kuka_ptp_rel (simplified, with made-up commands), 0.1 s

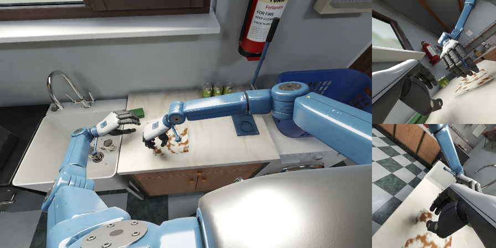R joints 65 1 -102 78 74 -38 -11, 561 302 964, -1 -1 -100, 0 100 -1, 30, tips 21 41 176, 30 92 178, 6 92 178, -18 93 172, -39 95 155. L joints 26 39 -23 38 142 -91 -116, 688 435 977, 28 -77 -58, -20 54 -82, 44, tips 21 -34 177, 30 -99 178, 6 -99 178, -18 -100 173, -39 -103 155. Torso joints 652. Camera 122 185 1791, 56 -5 -82, -9 -100 0

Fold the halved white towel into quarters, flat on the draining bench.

R: PTP_REL {A1 -0.74, A2 -0.18, A3 -0.41, A4 -0.64, A5 -0.40, A6 0.63, A7 -0.22}
R: GRIP(30.0)
L: PTP_REL {A1 0.08, A2 -0.08, A3 -0.04, A4 -0.21, A5 -0.05, A6 -0.07, A7 -0.10}
L: GRIP(44.3)
SET_torso({t1 0.9})
